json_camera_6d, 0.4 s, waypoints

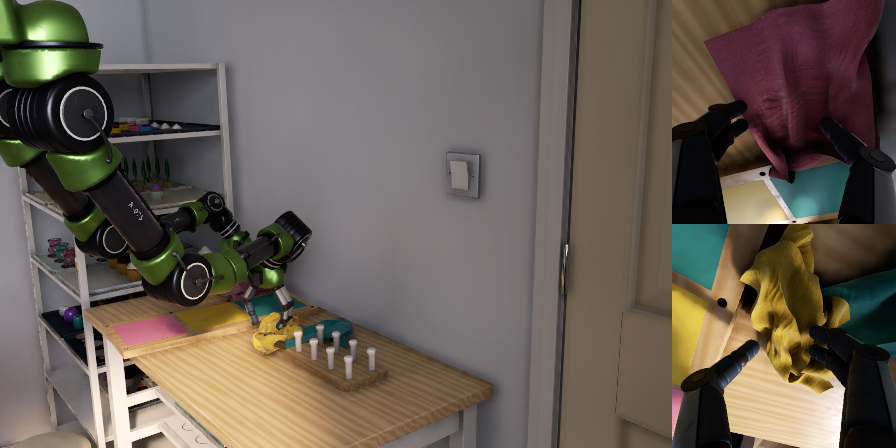R -163 232 1601, 2 98 21, 92 6 -38, 54, tips 0 -36 145, 12 35 146, -12 35 146. L -282 169 1924, 3 98 21, 99 -5 11, 80, tips 0 49 146, 12 -48 147, -12 -48 147. Base. Camera 1383, -3 -98 -21
{"right": {"position": [-0.163, 0.232, 1.601], "rotation": [0.389, -0.205, 0.898, 0.921, 0.061, -0.385], "gripper": 0.054, "thumb": [0.000, -0.036, 0.145], "index": [0.012, 0.035, 0.146], "middle": [-0.012, 0.035, 0.146]}, "left": {"position": [-0.282, 0.169, 1.924], "rotation": [-0.122, -0.206, 0.971, 0.992, -0.053, 0.113], "gripper": 0.080, "thumb": [0.000, 0.049, 0.146], "index": [0.012, -0.048, 0.147], "middle": [-0.012, -0.048, 0.147]}, "base": [0.000, 0.000, 0.000]}

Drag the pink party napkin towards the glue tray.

{"right": {"position": [-0.163, 0.254, 1.607], "rotation": [0.389, -0.204, 0.898, 0.921, 0.061, -0.385], "gripper": 0.055, "thumb": [0.000, -0.036, 0.145], "index": [0.012, 0.035, 0.146], "middle": [-0.012, 0.035, 0.146]}, "left": {"position": [-0.281, 0.188, 1.929], "rotation": [-0.113, -0.206, 0.972, 0.993, -0.044, 0.106], "gripper": 0.080, "thumb": [0.000, 0.049, 0.146], "index": [0.012, -0.048, 0.147], "middle": [-0.012, -0.048, 0.147]}, "base": [0.000, 0.000, 0.000]}
